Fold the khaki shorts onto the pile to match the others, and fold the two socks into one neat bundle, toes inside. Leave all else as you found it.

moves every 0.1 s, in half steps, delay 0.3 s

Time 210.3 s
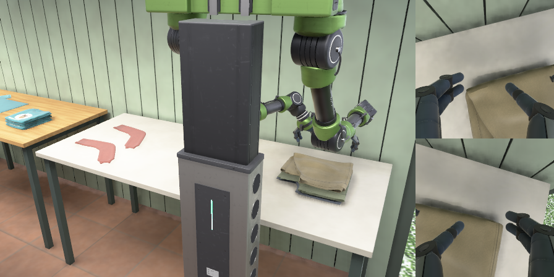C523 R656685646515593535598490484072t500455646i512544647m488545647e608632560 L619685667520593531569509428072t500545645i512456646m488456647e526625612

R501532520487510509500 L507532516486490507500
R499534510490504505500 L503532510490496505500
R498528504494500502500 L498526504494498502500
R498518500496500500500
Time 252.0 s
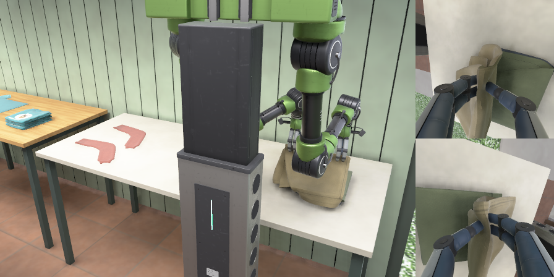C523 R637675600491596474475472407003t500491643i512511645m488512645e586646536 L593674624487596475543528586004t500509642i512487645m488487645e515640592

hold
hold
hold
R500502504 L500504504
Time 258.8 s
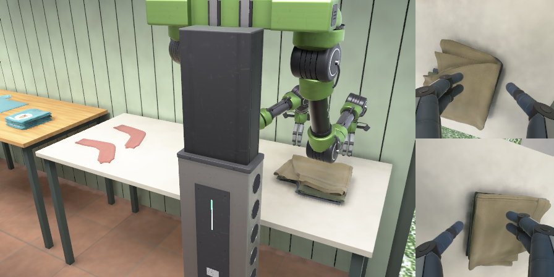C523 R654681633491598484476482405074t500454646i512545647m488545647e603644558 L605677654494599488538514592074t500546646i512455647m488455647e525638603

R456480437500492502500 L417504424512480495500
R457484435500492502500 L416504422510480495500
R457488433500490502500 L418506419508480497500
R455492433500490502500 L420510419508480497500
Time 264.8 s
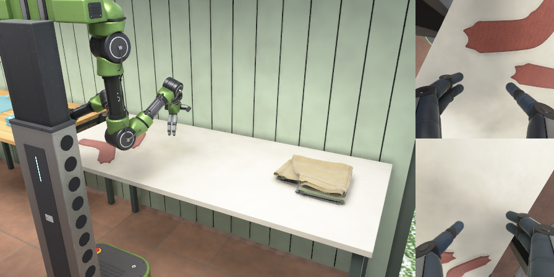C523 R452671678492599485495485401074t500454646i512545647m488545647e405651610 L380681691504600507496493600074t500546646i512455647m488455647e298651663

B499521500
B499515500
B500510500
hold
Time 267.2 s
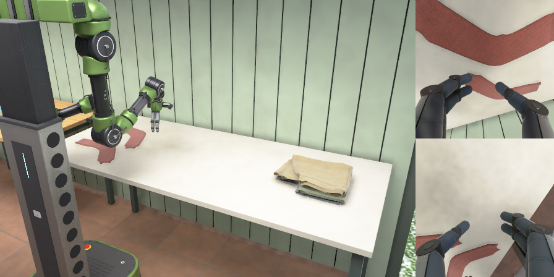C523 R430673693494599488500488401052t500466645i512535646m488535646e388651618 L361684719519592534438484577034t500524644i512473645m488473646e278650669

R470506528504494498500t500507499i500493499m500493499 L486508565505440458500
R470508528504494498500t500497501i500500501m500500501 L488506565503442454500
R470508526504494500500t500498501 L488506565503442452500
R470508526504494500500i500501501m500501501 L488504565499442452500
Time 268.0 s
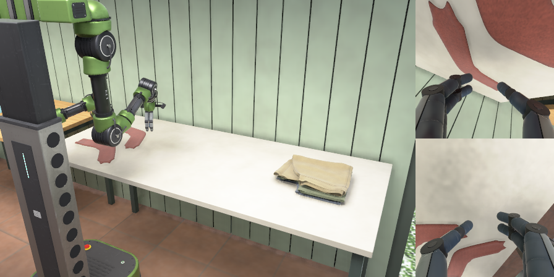C523 R420676703496600491508492401042t500470645i512529647m488530647e389651619 L357687744530577557405527514042t500530645i512471647m488471647e282651666

R470510528504494500500 L492502565477446455500
R470510528502494500500 L494500563477444455500
R468510528502492500500 L494498563475446456500
R468510526502492500500 L494498563475446456500
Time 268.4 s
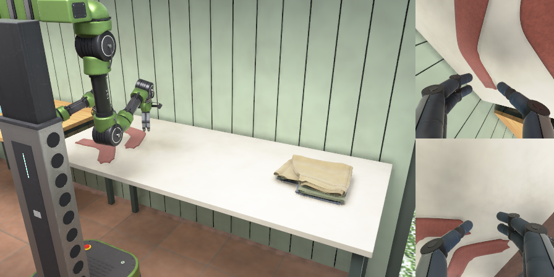C523 R415678708497600493511493401042t500470646i512529647m488529647e389651619 L355688756532573560417553480042t500530645i512471647m488471647e288651668

R468510526504494498500 L494498561475446456500
R468510526504494498500 L496500558475446458500
R468512526504494500500 L496500556475446458500
R470510526504492500500 L498500556473444460500
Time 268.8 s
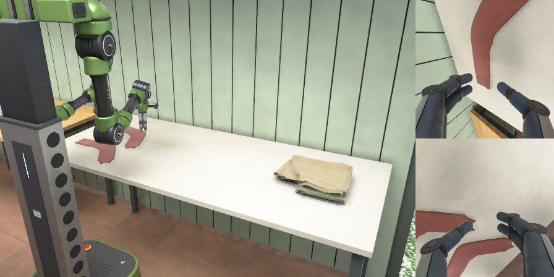C523 R409680714497600494516494401042t500470646i512529647m488529647e390651621 L355688767532574560447566447042t500530645i512471647m488471647e294651675

R470512524504492500500 L500498554469444462500
R472510524504492500500 L500498554462444469500
R470510524502494500500 L500498552458446475500
R470510526502494500500 L499498550455446481500
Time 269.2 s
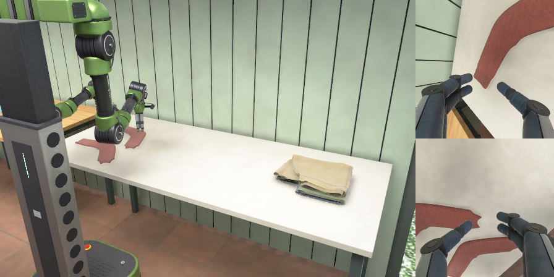C523 R404682719498600496520496402042t500470646i512529647m488529647e390651623 L354688778530575559486564425042t500530645i512471647m488471647e298650683

R468512526502494500500 L501498546453446487500
R470514524504492500500 L503498544451446491500
R469512522504492500500 L505498540453444493500
R471512522504492500500 L504498536458444495500
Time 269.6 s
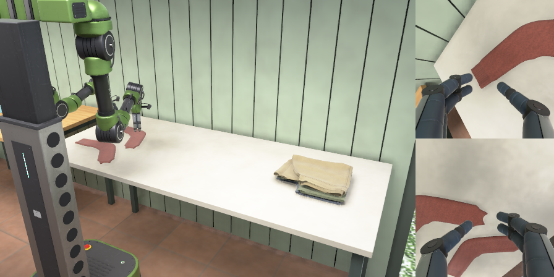C523 R398684723499600497524497403042t500470646i512529647m488529647e390651625 L354689787524585547523542412042t500530645i512471647m488471647e302648695

R473510520502494498500 L504498534460446499500
R475512518502494498500 L502500530464452502500
R477510516 L502500526468456504500
R479510513502496500500 L502500522472460506500
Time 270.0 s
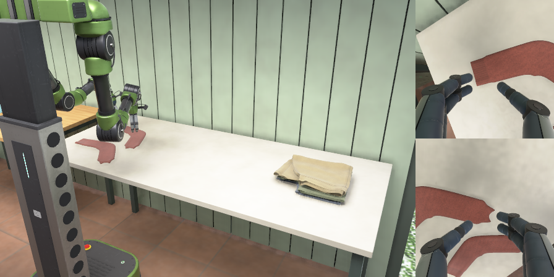C523 R393687728499600499528499404042t500470646i512529647m488529647e390651628 L355689794515595528554516417042t500530645i512471647m488471647e306642710

R481508511502496500500 L501500518476464508500
R483506509502496500500 L503500514480470507500
R485504509502496500500 L503500510482476507500
R488502507 L501500508486482505500
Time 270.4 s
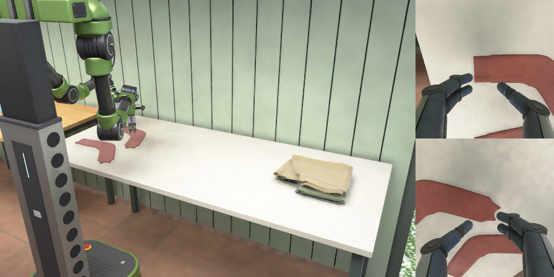C523 R389689731500600499531499405042t500470646i512529647m488529647e390651630 L355690798506599512574503433042t500530645i512471647m488471647e309635721

R492500505 L500500506490486505500
hold
hold
hold
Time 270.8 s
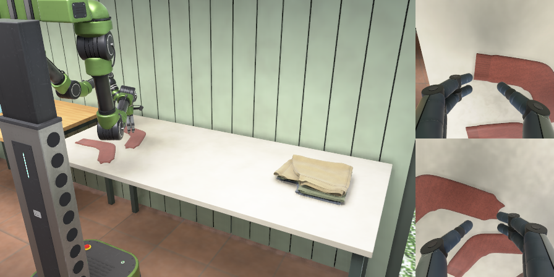C523 R387690733501600500533500406042t500470646i512529647m488529647e389651631 L355690800502600502582500443042t500530645i512471647m488471647e311630727

hold
hold
R502500498
L502496498
hold
R502498496
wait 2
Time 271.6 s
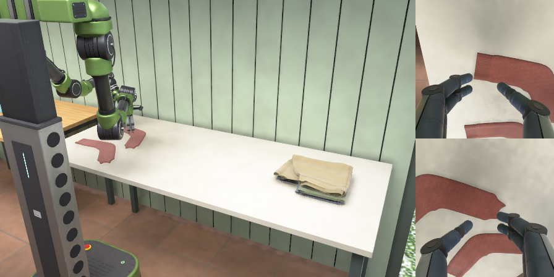C523 R387690733500600500533500406042t500470646i512529647m488529647e389651631 L355690801500600500584500446042t500530645i512471647m488471647e311629728

hold
R500504498 L500504496
R500518498e500518504 L500516496e502514504
R500536498e500534504 L500536496e502532504
R500552498e500548502 L500552498e502544504
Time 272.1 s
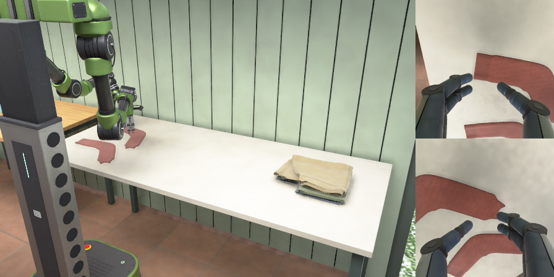C523 R387690733500600500533500406042t500470646i512529647m488529647e389651631 L355690801500600500584500446042t500530645i512471647m488471647e312629728

R500558498e500550502 L500558500e502546506
R500554498e500550502 L500554500e502546506
R500546498e500550504 L500544498e500548504
R500528498e500542506 L500526496e500542502
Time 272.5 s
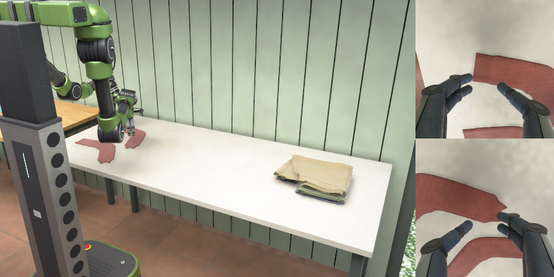C523 R387694733501600500533500406042t500470646i512529647m488529647e389655631 L355694801500600500584500446042t500530645i512471647m488471647e312634728

hold
hold
hold
hold
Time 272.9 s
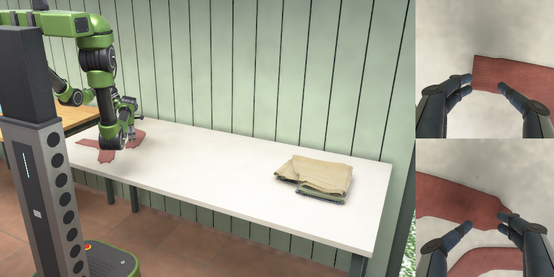C523 R387704733500600500533500406042t500470646i512529647m488529647e389664631 L355704801500600500584500446042t500530645i512471647m488471647e312643729

hold
R500500498500498500500 L500500498
R498502500 L504502498
R498506504 L508506495
R496510504500500502500 L510508495
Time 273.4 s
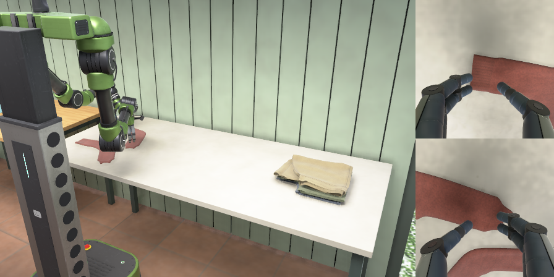C523 R387704733500600500533500406042t500470646i512529647m488529647e389665631 L355704801500600500584500446042t500530645i512471647m488471647e312644728

R498512504 L510508495
R498510502 L508508495
R498510502 L508508495
R498510500 L504510496
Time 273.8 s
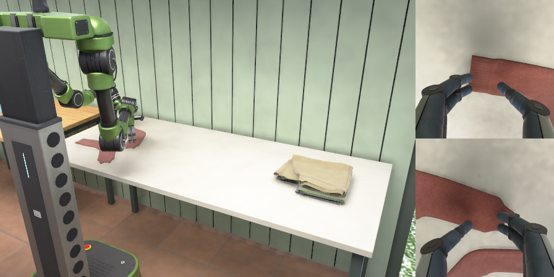C523 R386705734500600500534500406042t500470646i512529647m488529647e389665632 L356705801500600500584500446042t500530645i512471647m488471647e312644728

R500510500 L504510498
R500510500 L502510498
R500510498 L502510498
R500512498 L500512496
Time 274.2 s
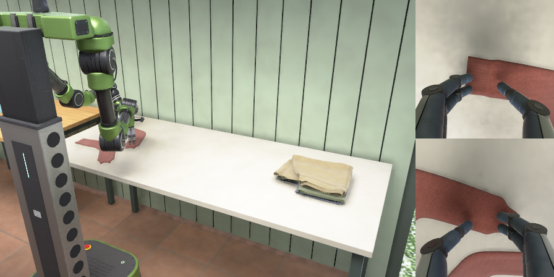C523 R386708734500600500534500406042t500470646i512529647m488529647e389665632 L358707800500600500584500446042t500530645i512471647m488471647e313643729

R500512498 L500512496
R500512500 L500510498
R500512500 L500510498
R500510498 L500508498
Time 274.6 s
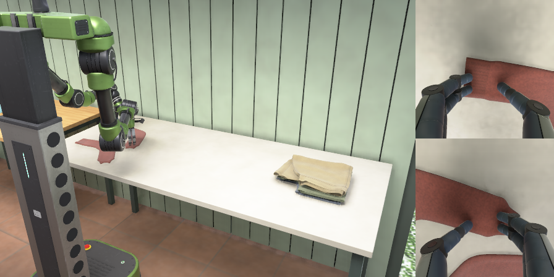C523 R386709735500600500534500406042t500470646i512529647m488529647e389665632 L358709800500600500584500446042t500530645i512471647m488471647e313643729

R500498498 L500498498m500499500
Rm500499500
hold
Rt500499500
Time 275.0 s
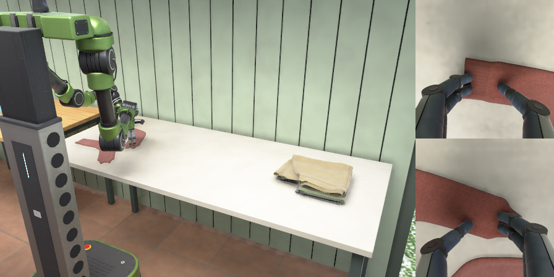C523 R386711735500600500534500406042t500470646i512529647m488529647e389665632 L358711800500600501584500446042t500530645i512471647m488471647e313643729

L500498496
Ri500500499m500500499
R500500498
R500502498 L500502498
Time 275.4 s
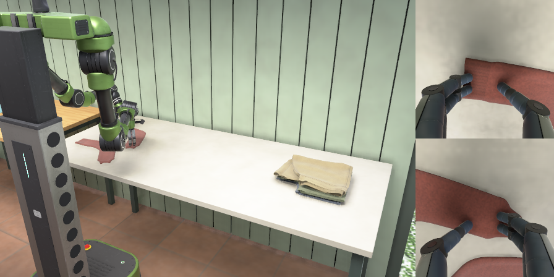C523 R386711735500600500534500406042t500470646i512529647m488529647e389665632 L358711800500600500584500446042t500531645i512471647m488471647e313643729

R500504498
R500506498i500500501m500500501 L500504498
R500506498
Lm500499500
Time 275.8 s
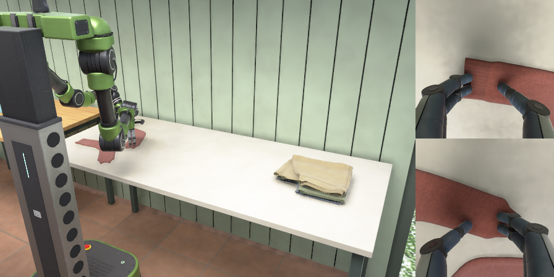C523 R386711735500600500534500406042t500470645i512529646m488529646e389665632 L358711800500600500584500446043t500530645i512471647m488471647e313643729

Rt500502500i500499500m500499500 L502504496498500500500t500498500i500502500m500501500
R500506500t500510498i500493499m500493499 Lt500491498i500508498m500508498
R498506502t500518495i500487497m500487497 L504504494t500482495i500514497m500514497
R498506504t500525490i500480494m500480494 L504504494t500474490i500521494m500521494
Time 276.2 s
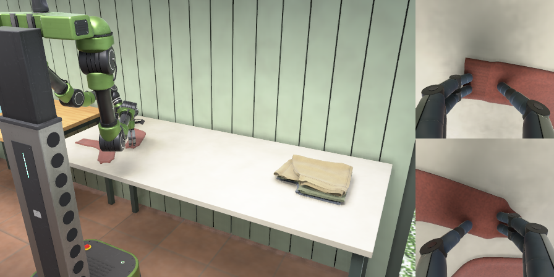C523 R386711735500600500534500406042t500470645i512529646m488529647e389665632 L358711800500600501584500446043t500530645i512471647m488471647e313643729

R498504504t500521492i500482495m500482495 L506502494t500479492i500518495m500518495
R498500504t500511497i500489498m500489498 L506500496t500489496i500512497m500512497
R498498504t500501502i500497501m500497501 L506500496t500500503i500503501m500503501
R498502502t500498503i500500501m500499501 L506502494t500503504i500500502m500499502
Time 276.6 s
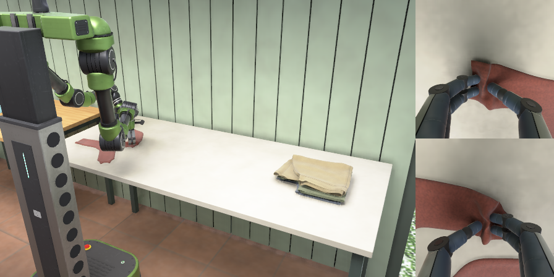C523 R386712735500600500534500406005t500491639i512513642m488513642e389665633 L358712800500600500584500446004t500509638i512487642m488487642e313643729

R498504504t500497503i500500501m500500501 L506504494t500504504i500499502
R498504504t500495503i500503502m500503502 L506506494t500506503i500496502m500496502
R496506504t500491504i500506503m500506503 Lt500507504i500494503m500494503
R498506504t500490504i500507503m500507503 L506506496t500508503i500494503m500494503
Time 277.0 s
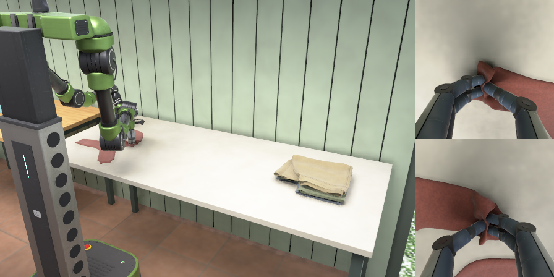C523 R386712736500600500534500406001t500492641i512511643m488510643e389665634 L360712799500600500584500446000t500508641i512491643m488491643e314643729

R498506504t500495502i500504502m500504502 L506506494t500504502m500496502
R498508504t500505499i500498500m500497500 Lt500497499i500501500m500501500
R498508504t500513495i500491497m500490497 L504508494t500489496i500508498m500508498
R498508504t500521490i500484494m500484494 L504506494t500482491i500514495m500515495
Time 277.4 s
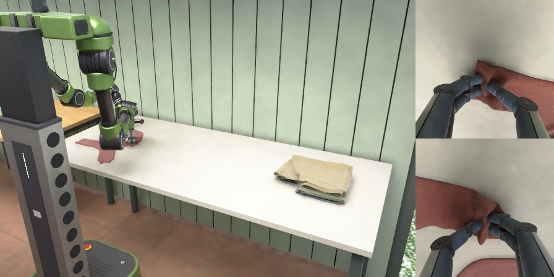C523 R385711737500600500534500406012t500485644i512514645m488514645e389664635 L360711799500600500584500446008t500513644i512488645m488488645e314643729

R498504502t500519490i500484494m500485494 L506504494t500482490i500515494m500515494
R496502502 L506504494m500513495
R498504502m500486494 L506504494t500484492i500513495
R498504502
